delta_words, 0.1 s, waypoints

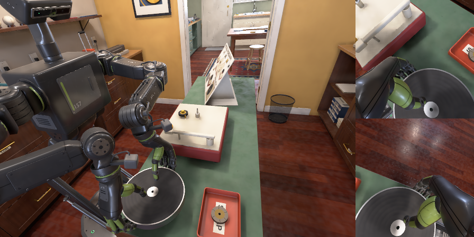R -156 466 276, 39 87 30, -34 44 -83, 65, tips 15 9 124, 21 89 125, 4 90 126, -12 86 122, -27 83 111. L -89 468 397, -4 87 -49, -52 -44 -73, 65, tips 15 -10 124, 21 -90 125, 4 -90 126, -13 -86 122, -27 -87 109. Base. Camera 1377, -5 55 84, 100 9 0

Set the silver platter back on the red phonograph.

R right 4 up 31 away 7 tipaway 1 ccw 1 tipright 1 close 16t500501500i499484499m500482497r500496499l499504499 L left 5 up 30 near 5 tipnear 1 cw 1 tipleft 1 close 17t500500500i499516499m500517498r500504500 B500500499
